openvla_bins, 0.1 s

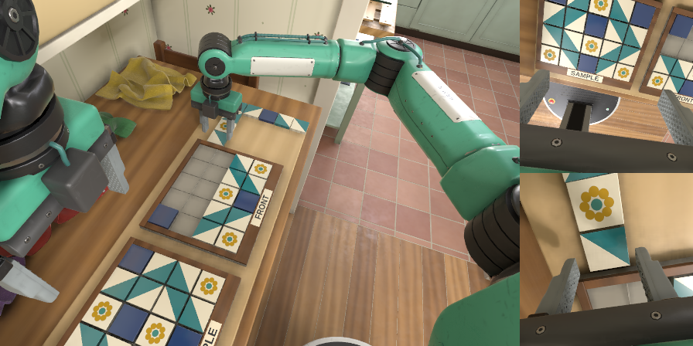R -110 -110 772, -9 62 78, 94 31 -14, 57. L -174 56 294, -9 62 78, 25 -74 62, 110. Base. Camera 1435, 9 -62 -78

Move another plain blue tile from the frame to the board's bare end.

125 134 119 128 128 128 132 128 128 128 128 128 128 255 128 128 128
